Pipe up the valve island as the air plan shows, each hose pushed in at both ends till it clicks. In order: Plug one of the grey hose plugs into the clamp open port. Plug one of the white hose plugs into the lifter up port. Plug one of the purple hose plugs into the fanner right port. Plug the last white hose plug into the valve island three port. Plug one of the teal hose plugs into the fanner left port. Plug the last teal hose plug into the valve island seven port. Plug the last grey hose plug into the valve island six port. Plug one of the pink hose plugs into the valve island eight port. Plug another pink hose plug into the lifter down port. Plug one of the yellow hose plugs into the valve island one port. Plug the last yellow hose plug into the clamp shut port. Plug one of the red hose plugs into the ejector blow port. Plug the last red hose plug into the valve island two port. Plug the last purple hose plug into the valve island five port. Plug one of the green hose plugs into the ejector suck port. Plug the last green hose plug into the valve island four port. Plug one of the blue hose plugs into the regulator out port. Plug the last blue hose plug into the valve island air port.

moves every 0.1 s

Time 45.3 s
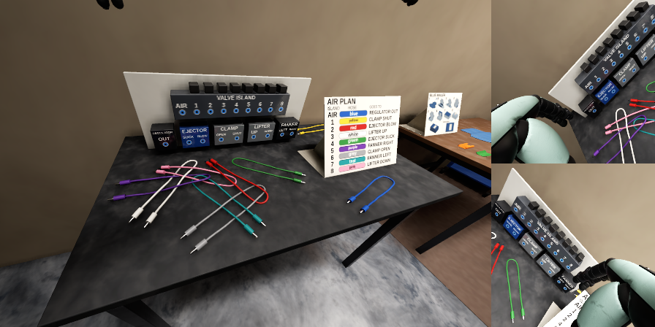C539 R565484323499600501468499595081t513490603i518589604m503589605e604500277 L467494303499600500533501406081t513510603i518411604m503410605e424485237 E480524

R499498498 L499499498
R500495497 L500496497
R500489495501500500500e501490495 L500489496501500500500e503490495
R500482494e503481491 L500481495e504480491
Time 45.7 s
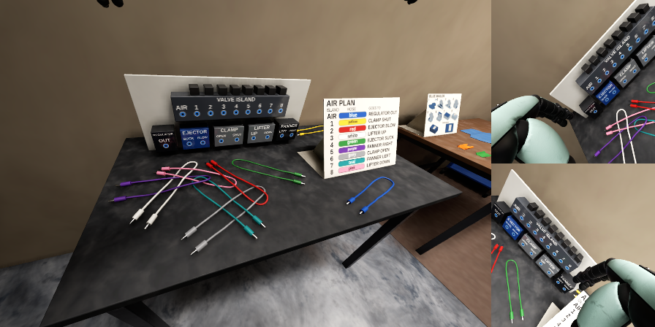C538 R565483324499600502467498595081t513490603i518589604m503589605e603501276 L467493303499600501533501406081t513510603i518411604m503410605e425485236 E480524

R501475493e502475492 L501475494e505476492
R501472495e498473494 L500473495e507476495
R499474498e498474495 L499475498e506478496
R498479500e500477496 L498479501e504480498
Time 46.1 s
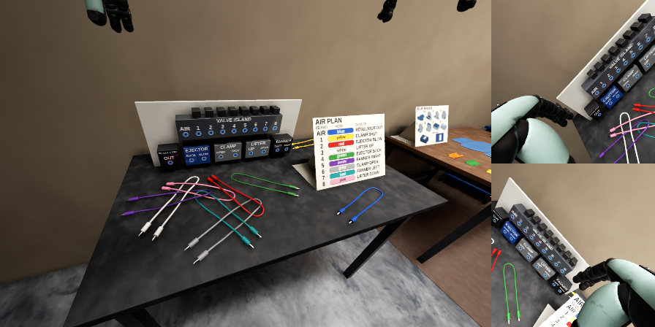C535 R562485330499600502467498594081t513490603i518589604m503589605e600501281 L464495309499600501534501406081t513510603i518411604m503410605e425487240 E480524

R498479501e500478496 L498479501e504480497
R499478500e500478496 L499480500e504480497
R499479498e501479496 L499480499e503481498
R499479498e501479497 L499480498e503481498
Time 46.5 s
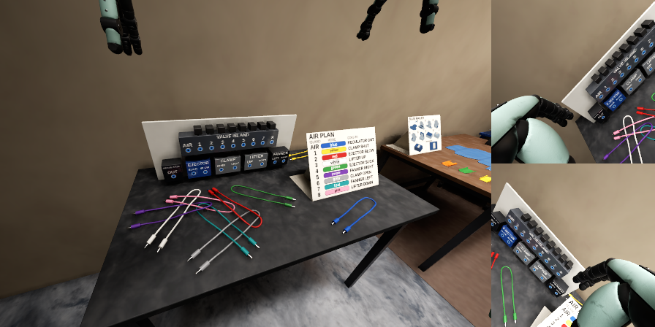C532 R560487336499600502467498594081t513490603i518589604m503589605e598503284 L462498315499600501534501406081t513510603i518411604m503410605e425489243 E480524

R499479499e499478497 L499479499e504481499
R498480500e499479498 L498480500e504482500
R498481501e499480499 L498482501e503483500
R498484501e501482499 L499485501e501484500
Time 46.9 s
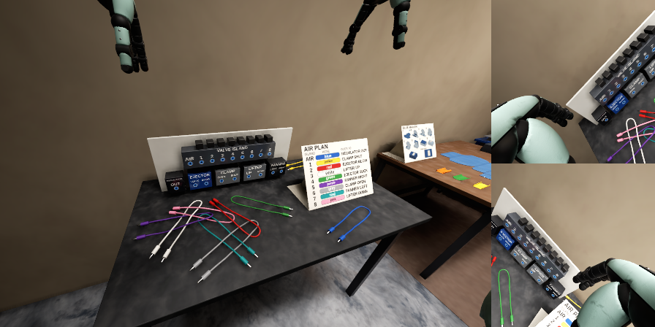C530 R557490342499600502467498594081t513490603i518589604m503589605e596504288 L460500321499600501534501406081t513510603i518411604m503410605e425491248 E480524

R498491501500500500500e503488500 L498491501500500500500e498488501
R499497500 L498497500
hold
L499499498
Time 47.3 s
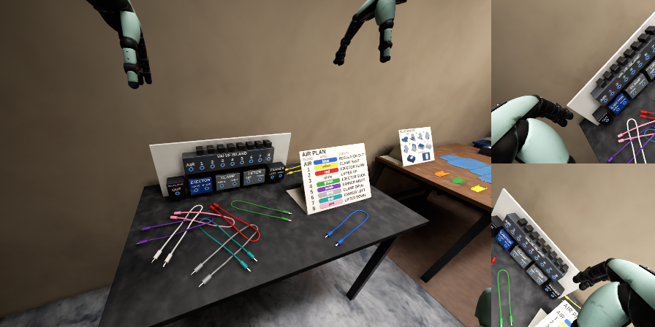C530 R557492345499600501467498594081t513490603i518589604m503589605e597504290 L459503324499600501534501406081t513510603i518411604m503410605e423492249 E480524

hold
L499497497500500500500
L500497497 E502506
E510527
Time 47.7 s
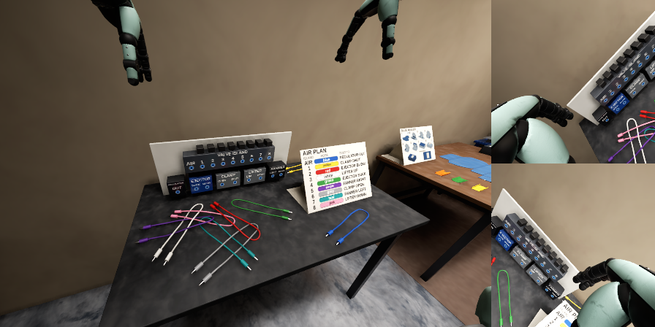C530 R557492344499600501467498594081t513490603i518589604m503589605e597504289 L459502324499600500534501406081t513510603i518411604m503410605e424491250 E481525

E521558
E532587
E537601
E535595
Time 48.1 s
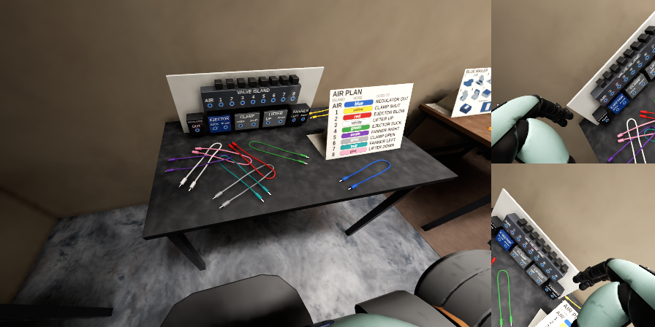C552 R572484340499600502480498598081t513490603i518589604m503589605e604496279 L473494332499600501521501402081t513510603i518411604m503410605e427483263 E488546

E525568
hold
hold
hold
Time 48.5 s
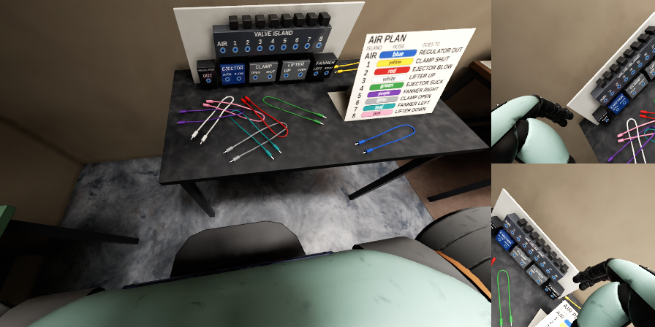C562 R579481337499600502486498599081t513490603i518589604m503589605e607493276 L479491336499600501515501401081t513510603i518411604m503410605e430480271 E492556

hold
hold
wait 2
B502499504
B506496515
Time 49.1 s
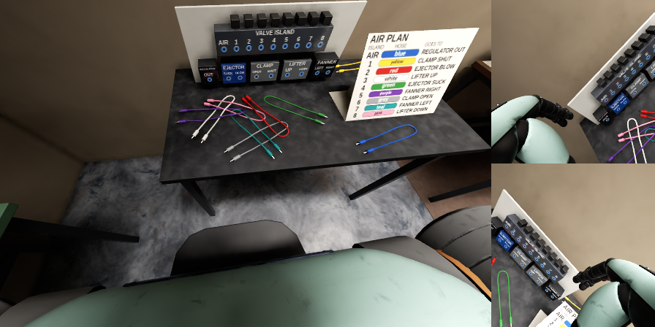C562 R579480337499600502486498599081t513490603i518589604m503589605e608493275 L479491337499600501514501401081t513510603i518411604m503410605e430480272 E492556

B511492529
B517488542
B522486553
B526484562
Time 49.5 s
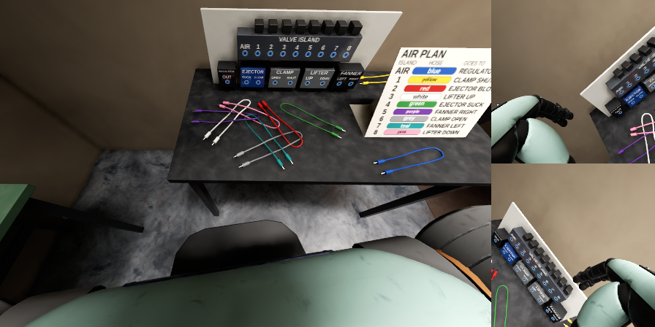C562 R579481338499600502486498599081t513490603i518589604m503589605e607493272 L479491337499600501514501401081t513510603i518411604m503410605e430480272 E492556

B528482568
R497498499 B529482571
B528482570
B527483566
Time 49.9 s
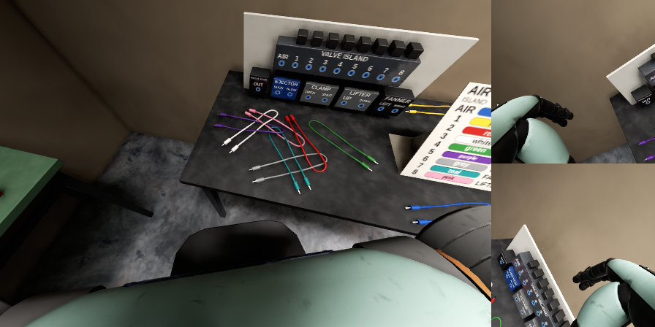C562 R579481338499600501486498599081t513490603i518589604m503589605e607492271 L479491336499600501515501401081t513510603i518411604m503410605e430480271 E492556

B524485559
B520487549
B515490537
R499497496500500500500 B510493524
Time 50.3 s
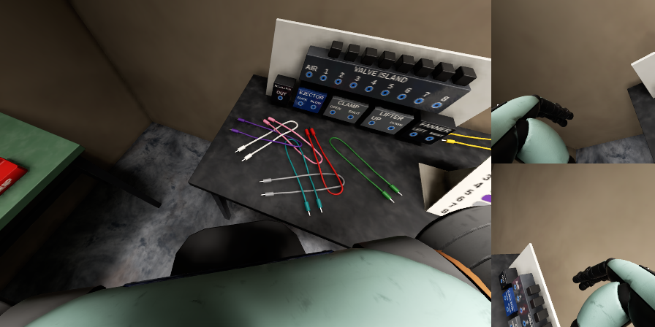C562 R579481337499600501486498599081t513490603i518589604m503589605e607492274 L479491336499600500514501401081t513510603i518411604m503410605e429480270 E492556

hold
hold
hold
hold
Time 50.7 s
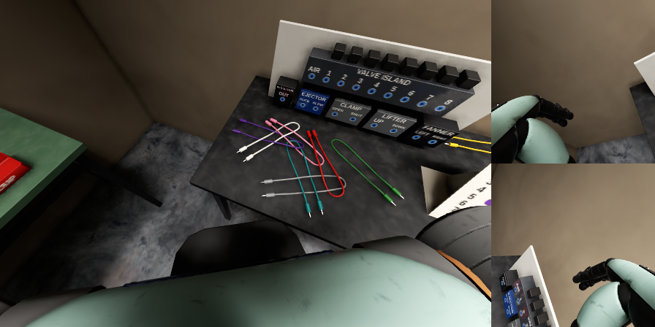C562 R579480337499600502486498599081t513490603i518589604m503589605e607492276 L479491336499600501514501401081t513510603i518411604m503410605e429480271 E492556

hold
hold
R497507501500496500500t500505501i500495501m500494500
R494514498501491499500t500511501i500489501m500489500
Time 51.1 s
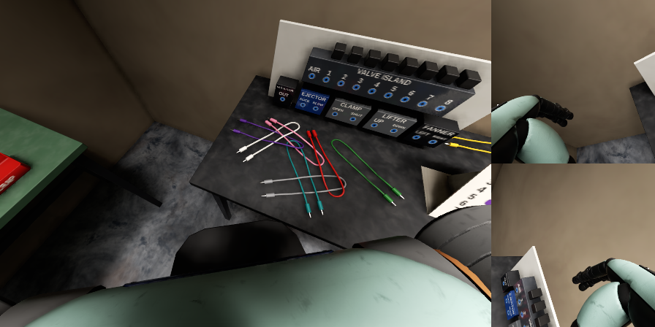C562 R579483338499600501482498598081t513493604i518585605m503586605e608493275 L479491337499600501514501401081t513510603i518411604m503410605e430480271 E492556

R493521497502487498500t500511501i500488501m500488500
R491526497502484499500t500512500i500489500m500488500
R490529498502482499500t500511500i500489500m500488500
R490530499502482499500t500511500i500489500m500488500
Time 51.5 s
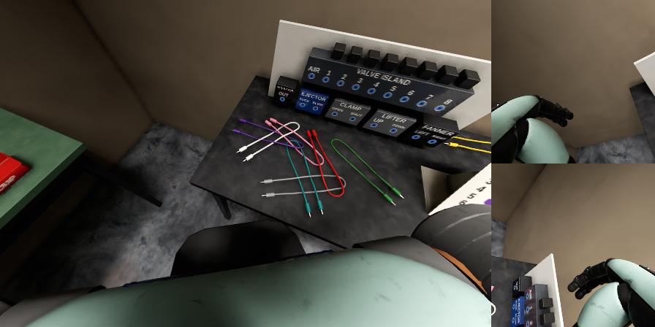C562 R576494338501600505461496592054t513506605i518572606m503572605e615502275 L479491336499600501514501401081t513510603i518411604m503410605e430480271 E492556

R489529499501482499500t500512500i500489500m500488500
R489529498501482499500t500511500i500489500m500489500
R489529497501482499500t500509500i500494500m500495500
R488528496502482499500t500503500i500496500m500496500
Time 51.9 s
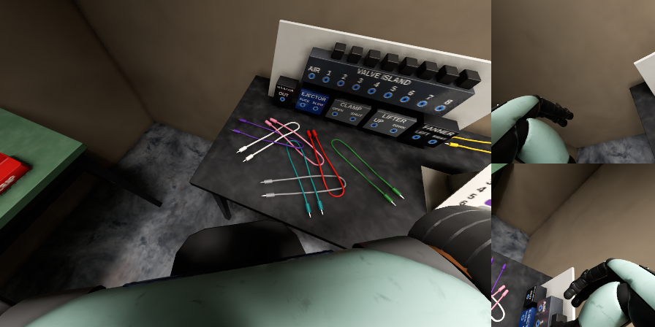C562 R571510338502600508435495576027t513519605i518559606m503559605e620508272 L479491336499600501514501401081t513510603i518411604m503410605e430480271 E492556

R488527496502482499500i500498500m500499500
R489527496501482498500t500504499i500495499m500497499
R489527496501482498500t500502500i500499500m500499500
R489526495502483499500t500501500i500501500
